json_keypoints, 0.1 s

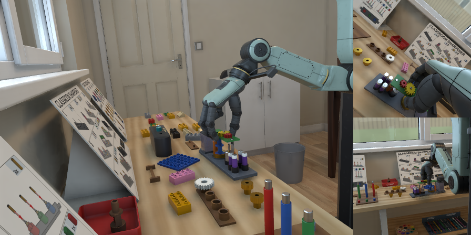R 497 -105 95, 2 -1 -100, 99 -16 3, 36, tips 20 29 148, 31 84 149, 8 84 150, -14 51 68. Base. Camera 955 542 325, -42 -88 -21, -89 45 -9
{"arm": {"points": [493.6, -103.9, 215.0, 468.8, -100.9, 94.3, 524.3, -109.8, 95.8], "thumb": [19.8, 28.7, 148.4], "index": [30.9, 84.4, 149.2], "middle": [8.3, 83.7, 149.6], "ring": [-13.6, 50.8, 67.7]}, "base": [0.0, 0.0, 0.000]}

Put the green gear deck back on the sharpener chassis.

{"arm": {"points": [493.5, -104.0, 210.9, 476.1, -102.1, 90.4, 516.9, -108.6, 91.5], "thumb": [19.9, 34.9, 147.3], "index": [30.7, 82.3, 148.7], "middle": [8.2, 79.5, 148.5]}}
